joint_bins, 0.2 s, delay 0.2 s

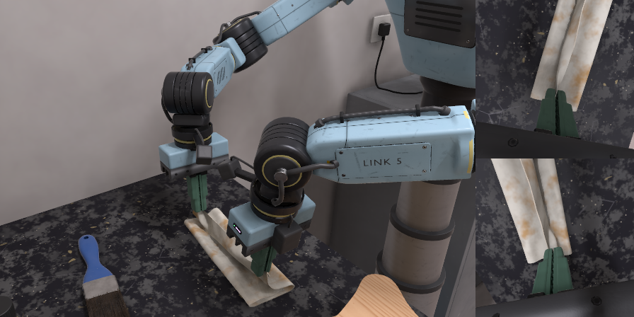R joints 54 24 -62 75 59 -89 -42, 513 -149 930, 0 7 -100, 100 -10 -1, 1. L joints 70 15 -87 63 82 -71 -45, 527 50 933, -2 -20 -98, -100 3 1, 2. Torso joints 414. Camera 855 443 1379, -52 -72 -46, -81 59 0

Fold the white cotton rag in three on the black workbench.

128 126 128 123 127 131 126 0 126 125 128 121 128 129 124 0 128
